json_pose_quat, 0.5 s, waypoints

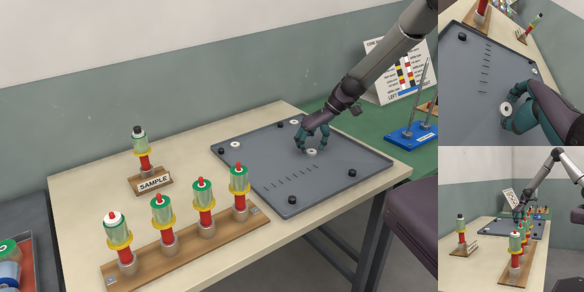R 517 143 30, 0 1 -100, 18 98 1, 42, tips 15 18 124, 24 75 126, 6 75 125, -10 40 66, -22 39 60. Base. Camera -308 597 628, 83 -14 -53, -21 -97 -7
{"arm": {"position": [0.517, 0.143, 0.030], "rotation": [0.001, -0.089, -0.996, -0.004], "gripper": 0.042, "thumb": [0.015, 0.018, 0.124], "index": [0.024, 0.075, 0.126], "middle": [0.006, 0.075, 0.125], "ring": [-0.010, 0.040, 0.066], "little": [-0.022, 0.039, 0.060]}, "base": [0.000, 0.000, 0.000]}

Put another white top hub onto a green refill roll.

{"arm": {"position": [0.517, 0.142, 0.018], "rotation": [0.000, -0.089, -0.996, -0.004], "middle": [0.006, 0.076, 0.125], "little": [-0.021, 0.039, 0.060]}}
